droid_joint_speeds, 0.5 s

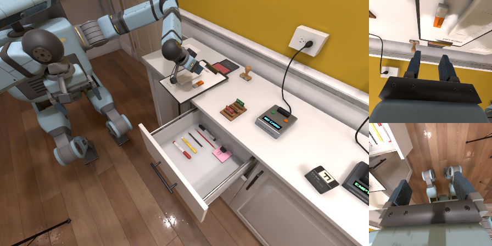R joints 103 4 -77 75 -81 107 -106, 586 65 449, 0 0 -100, 0 -100 0, 94. L joints 123 63 -121 104 65 -108 -62, 571 554 357, 4 70 -71, -100 6 0, 42. Torso joints 68. Camera 1096 89 818, -50 37 -78, 61 79 -2

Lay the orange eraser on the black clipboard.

[0.00, 0.00, 0.00, 0.00, 0.00, 0.00, 0.00, 0.00, 0.03, -0.02, 0.09, -0.06, 0.14, -0.02, -0.06, 0.56, 0.001]
